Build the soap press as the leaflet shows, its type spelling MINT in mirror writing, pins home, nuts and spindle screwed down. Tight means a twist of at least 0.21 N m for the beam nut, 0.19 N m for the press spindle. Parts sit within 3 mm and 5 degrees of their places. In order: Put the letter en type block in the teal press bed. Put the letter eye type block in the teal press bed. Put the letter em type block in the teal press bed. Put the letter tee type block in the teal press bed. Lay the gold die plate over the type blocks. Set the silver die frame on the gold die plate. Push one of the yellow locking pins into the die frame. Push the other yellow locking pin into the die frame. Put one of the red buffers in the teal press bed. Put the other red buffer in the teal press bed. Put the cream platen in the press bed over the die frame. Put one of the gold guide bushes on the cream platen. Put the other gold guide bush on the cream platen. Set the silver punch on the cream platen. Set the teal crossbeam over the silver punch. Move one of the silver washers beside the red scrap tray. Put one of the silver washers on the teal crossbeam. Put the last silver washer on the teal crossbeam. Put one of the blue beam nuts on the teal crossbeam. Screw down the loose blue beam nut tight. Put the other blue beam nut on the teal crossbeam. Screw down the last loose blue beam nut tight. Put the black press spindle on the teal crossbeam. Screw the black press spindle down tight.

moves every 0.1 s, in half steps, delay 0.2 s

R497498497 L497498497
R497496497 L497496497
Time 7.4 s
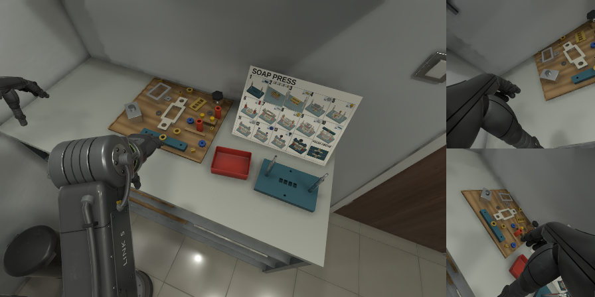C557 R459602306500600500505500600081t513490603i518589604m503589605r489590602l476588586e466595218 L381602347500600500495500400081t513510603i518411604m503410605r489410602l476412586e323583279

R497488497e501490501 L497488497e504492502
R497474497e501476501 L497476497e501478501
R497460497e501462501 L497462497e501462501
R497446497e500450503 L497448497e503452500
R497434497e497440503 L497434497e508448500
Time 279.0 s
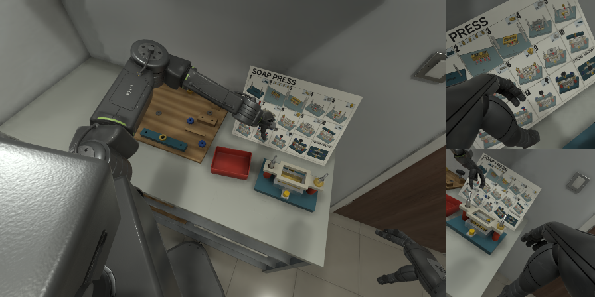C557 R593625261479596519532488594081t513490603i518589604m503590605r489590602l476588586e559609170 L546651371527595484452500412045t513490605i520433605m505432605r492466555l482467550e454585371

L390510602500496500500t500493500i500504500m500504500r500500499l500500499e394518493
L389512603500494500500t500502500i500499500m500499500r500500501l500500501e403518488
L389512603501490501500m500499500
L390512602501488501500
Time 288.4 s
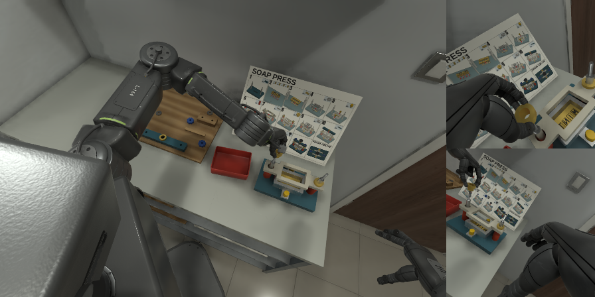C557 R593625261479596519532488594081t513490603i518589604m503590605r489590602l476588586e559608170 L550639339525595482439501420025t512479604i520441605m505442605r492464547l482465542e462585369

L500502500501502504500
L500508500503502506500
L500522500503502506500
L499534499
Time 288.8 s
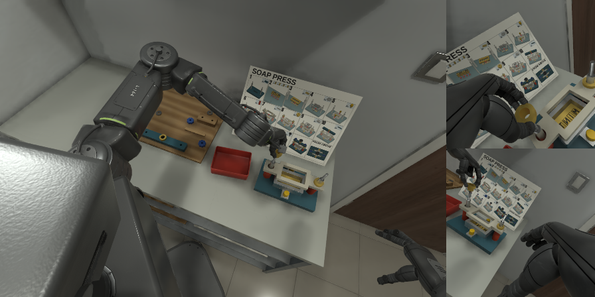C557 R593625261479596519532488594081t513490603i518589604m503590605r489590602l476588586e559608170 L550639339524595482439501420025t513479604i520441605m505442605r492464547l482465542e462585369

L499544499501500501500
L497548500
L497546500
L497540500e509514497
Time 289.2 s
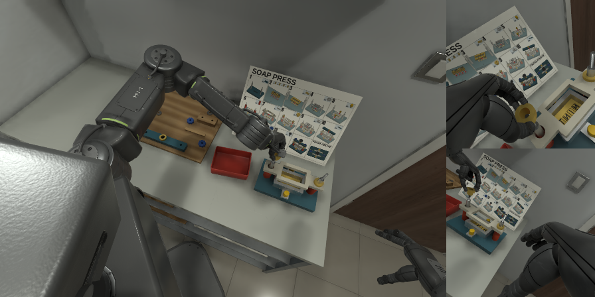C557 R593625261479596519532488594081t513490603i518589604m503590605r489590602l476588586e559608170 L550644339522596483439500421025t513479604i520441605m505442605r492464547l482465542e463587369

L499538499
L499538499
L496538498
L496534498
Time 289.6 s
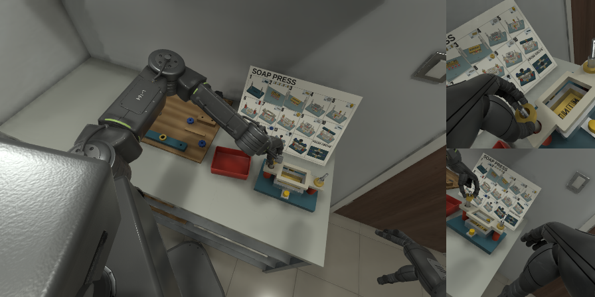C557 R593625261479596519532488594081t513490603i518589604m503590605r489590602l476588586e559609170 L550651339522596483439500421025t513479604i520441605m505442605r492464547l482465542e465590369

L496522498
hold
hold
L497500500
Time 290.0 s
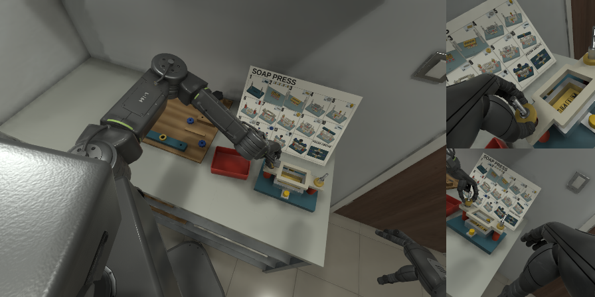C557 R593625261479596519532488594081t513490603i518589604m503590605r489590602l476588586e559609170 L550656339522596484439500421025t513479604i520441605m505442605r492464547l482465542e465592368

hold
hold
L497500500
L499506499503500500500
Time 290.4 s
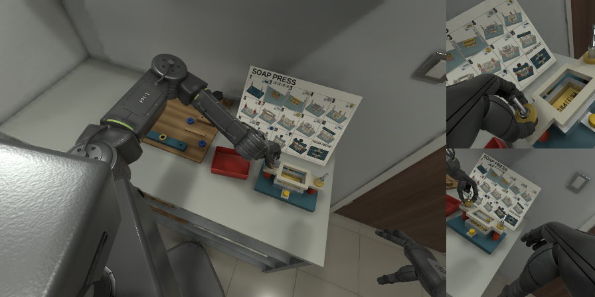C557 R593625261479596519532488594081t513490603i518589604m503590605r489590602l476588586e559609170 L550656339522596484439500421025t513479604i520441605m505442605r492464547l482465542e465593368

L499510499506500500500t501482495
L499512499
L499510499
L499510499
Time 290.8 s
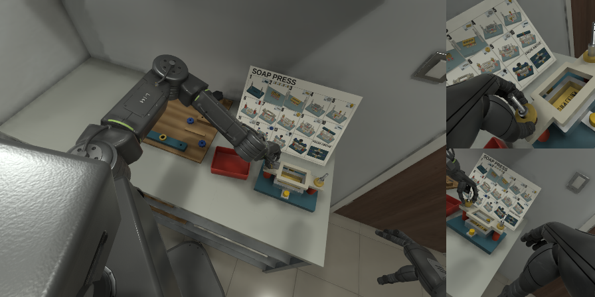C557 R593625261479596519532488594081t513490603i518589604m503590605r489590602l476588586e559609170 L550658339522596485439502421025t513479604i520441605m505442605r492464547l482465542e466593368

L497510500
L497510500
L497508500
hold
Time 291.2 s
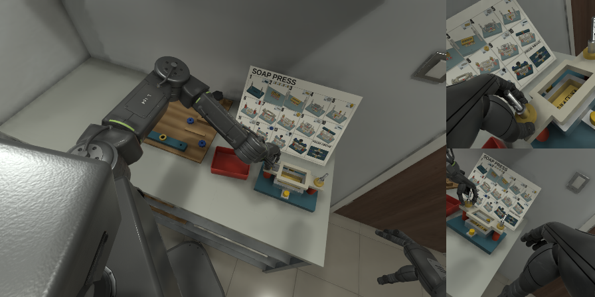C557 R593625261479596519532488594081t513490603i518589604m503590605r489590602l476588586e559609170 L550659339522597486439502421025t512479604i520442605m505442605r492464547l482465542e467594368

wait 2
Lt501490498i499506499m500504499
L499498499t500501500i500501500m500501500
Li500499500m500499500
L499494499t500501500i500498500m500498500
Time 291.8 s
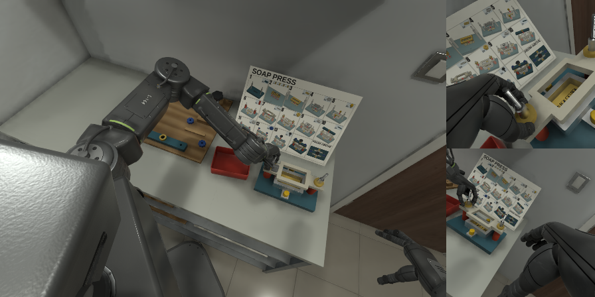C557 R593625261479596519532488594081t513490603i518589604m503590605r489590602l476588586e559609170 L550660339522597486439502421025t512480604i520442605m505442605r492464547l482465542e467595368

L497490500t500501500i500498500m500497500
L497484500t500502500i500497500m500497500
L497480500t500507500i500494500m500494500r500502502l500501503
L497478500r500501503
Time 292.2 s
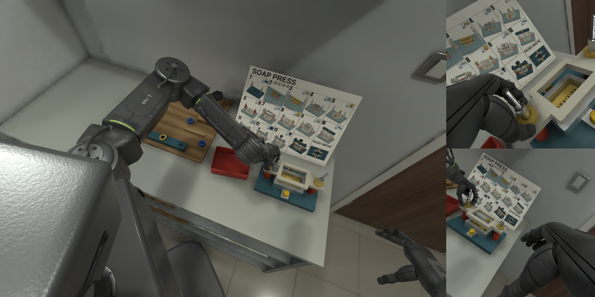C557 R593625261479596519532488594081t513490603i518589604m503590605r489590602l476588586e559609170 L550660339522597486439502421029t512482604i520439605m505440605r492464547l482465542e467595368

Lm500496500r500502506l501502505
L499488499t501501500l500501502
L499494499r500500503l501502503e503492500
Lr500500502e503492500
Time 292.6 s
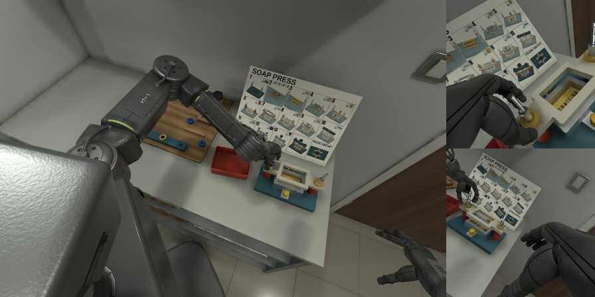C557 R593625261479596519532488594081t513490603i518589604m503590605r489590602l476588586e559609170 L550657339522597486439502421041t512488604i520434605m505434605r492465551l482466546e466593368

Lr500500502
Ll500500501
hold
L494498503
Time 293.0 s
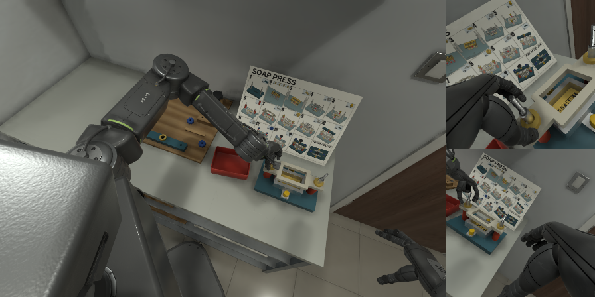C557 R593625261479596519532488594081t513490603i518589604m503590605r489590602l476588586e559609170 L550656339522597486439502421042t513488604i520434605m505434605r492466554l482468549e466592368

L481492512500502500500l500499501
L461486526501506501500
L435484545501512504500
L411488563501518504500
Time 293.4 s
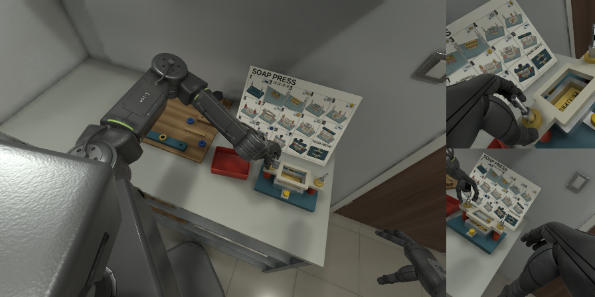C557 R593625261479596519532488594081t513490603i518589604m503590605r489590602l476588586e559609170 L549656340522597486439502421042t513488604i520434605m505434605r492466555l482467550e466592368

L391492574503522506500
L378494581504524504500e339496505
L372496580504524504500e333500490
L372498580504524504500
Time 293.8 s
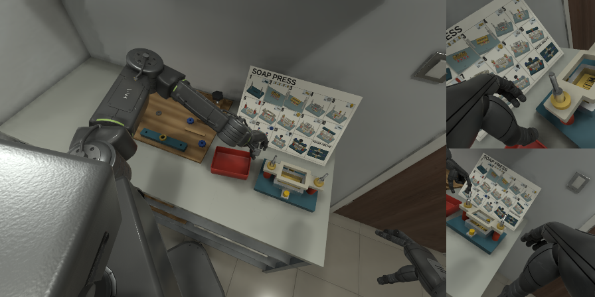C557 R593625261479596519532488594081t513490603i518589604m503590605r489590602l476588586e559609170 L536654349518597485432502427042t513488604i520434605m505434605r492466555l482467550e449591372

L372500578506524506500
L374502576506522506500
L372504572506522506500
L368506570506522506500
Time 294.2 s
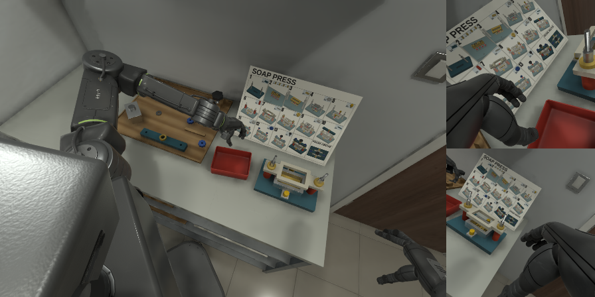C557 R593625261479596519532488594081t513490603i518589604m503590605r489590602l476588586e559609170 L516654362514598486423502437042t513488604i520434605m505434605r492466555l482467550e423592369

L365508570506522506500e381516428
L363508570507522504500e396516425
L365508568506520503500
L365508565506520503500
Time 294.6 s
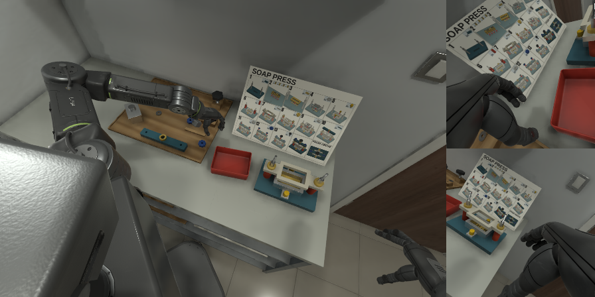C557 R593625261479596519532488594081t513490603i518589604m503590605r489590602l476588586e559609170 L496655374509599487416501446042t513488604i520434605m505434605r492466555l482467550e401594360

L366508559507518504500
L366510556507518504500e443506438
L366512553507518504500e453516442
L367514552507518504500
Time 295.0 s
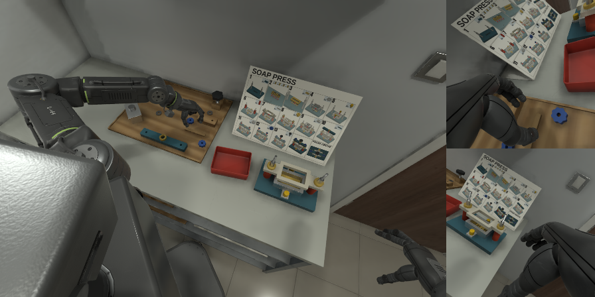C557 R593625261479596519532488594081t513490603i518589604m503590605r489590602l476588586e559609170 L475657384506599489411501455042t513488604i520434605m505434605r492466555l482467550e388595349

L369514553506516503500
L367512555506516503500
L366510556506514503500
L364506558507514504500
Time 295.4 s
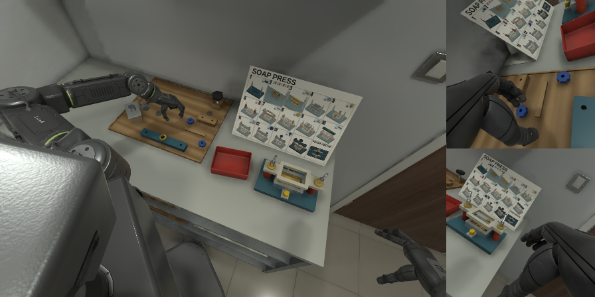C557 R593625261479596519532488594081t513490603i518589604m503590605r489590602l476588586e559608170 L454659393504600492407501463042t513488604i520434605m505434605r492466555l482467550e381598340

L363508559507514504500e497528489
L363510559507514504500
L364512558506512503500
L369512553506512503500
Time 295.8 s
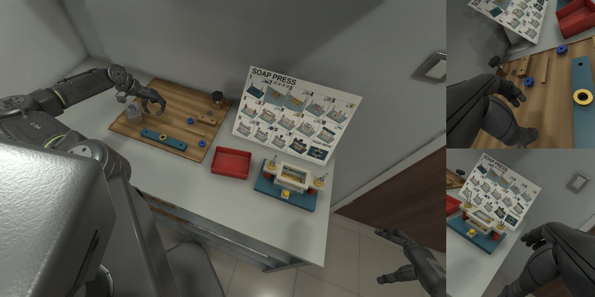C557 R593625261479596519532488594081t513490603i518589604m503590605r489590602l476588586e559608170 L434661403502600495405500470042t513488604i520434605m505434605r492466555l482467550e378601336

L383512548506512503500
L400514540507512504500
L426514529507510504500
L447514520506508503500
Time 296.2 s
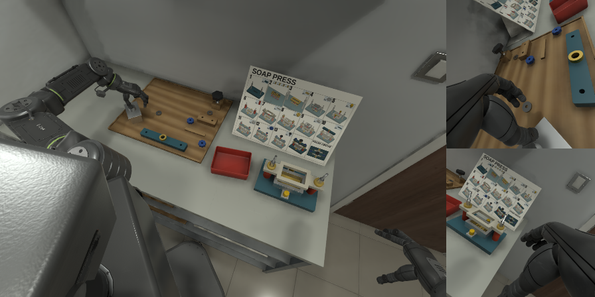C557 R593625261479596519532488594081t513490603i518589604m503590605r489590602l476588586e559609170 L414663412501600497403501477042t513488604i520434605m505434605r492466555l482467550e381605338

L469508511e512498519
Le505492509
hold
hold
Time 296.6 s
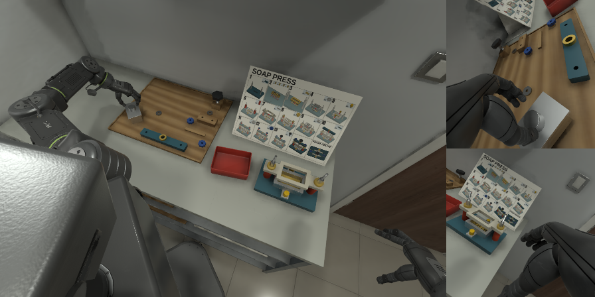C557 R593625261479596519532488594081t513490603i518589604m503590605r489590602l476588586e559609170 L406665416501600499402501481042t513488604i520434605m505434605r492466555l482467550e384606342

hold
hold
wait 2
L500498497
hold
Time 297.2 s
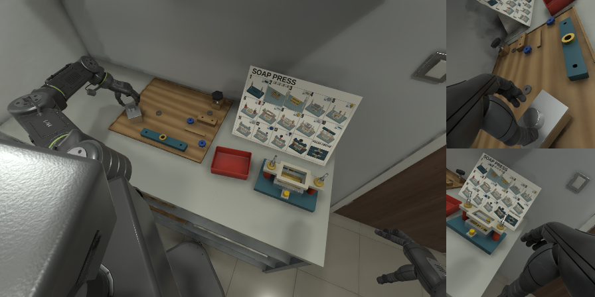C557 R593625261479596519532488594081t513490603i518589604m503590605r489590602l476588586e559609171 L405665416500600500402500481042t513488604i520434605m505434605r492466555l482467550e384605343

hold
L500510497
L500522497501502501500
L500528497
L499526496t500497500i500503500m500503500
L499518496t500491500i500509500m500508500
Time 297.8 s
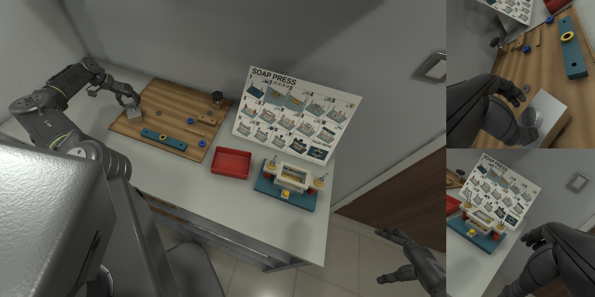C557 R593625261479596519532488594081t513490603i518589604m503590605r489590602l476588586e559609171 L405667416500600500402500481042t513488604i520434605m505434605r492466555l482467550e384605343

L499510496t500488500i500512500m500512500
Lt500489500i500512500m500512500
Lt500499500i500506500m500505500
Lt500493498i499504498m500502498
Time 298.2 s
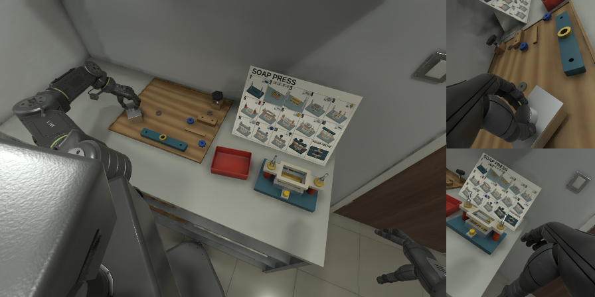C557 R593625261479596519532488594081t513490603i518589604m503590605r489590602l476588586e559609171 L405670416499600500402499482025t513480605i520443606m505442606r492466555l482467550e385607343

Lt502480494i498508497m500508496r500500498l500500498
Lt503469488i498514495m500513494
Lt504468487i498516495m500514494r500500497l501500498
Lt503468486i498517494m499516493l501499498
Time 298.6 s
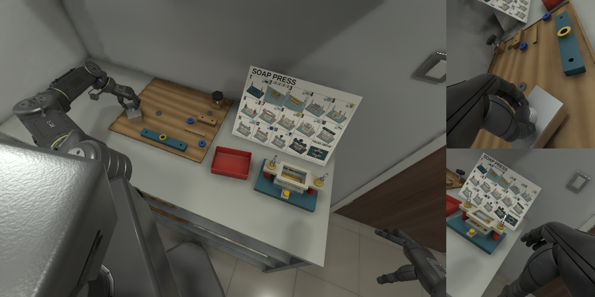C557 R593625261479596519532488594081t513490603i518589604m503590605r489590602l476588586e559609170 L405670415499600500402499482023t513479604i520444605m505444605r492466554l482467549e385607343

Lt503469487i497517494r500500498
Lr500500498l500500498
Lr500500498l500500498
L500494497
L501488499r500500498l500500498
L513480493
L533472485500504500500
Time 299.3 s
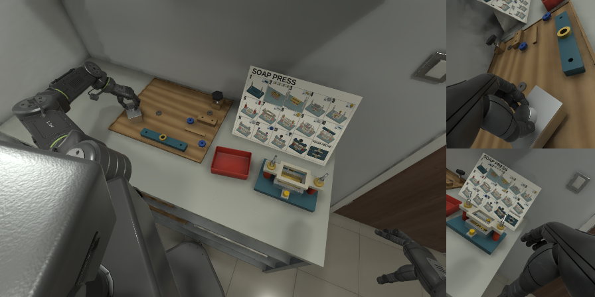C557 R593625261479596519532488594081t513490603i518589604m503590605r489590602l476588586e559609171 L405670415499600500402499482022t513478604i520445605m504444605r492466550l482466545e385607343

L560466476500510500500r500499499l500499499
L586462465500518500500
L610462462499522499500
L628464461500524497500
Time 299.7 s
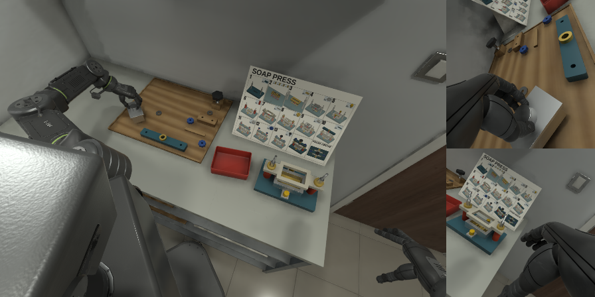C557 R593625262479596519532489594081t513490603i518589604m503590605r489590602l476588586e559609170 L409668414499600500401499483022t513478604i520445605m504444605r492466549l482466544e383606341

L640466461500526497500r500499499
L645466461500524497500
L645466461500524500500
L647466462499520499500
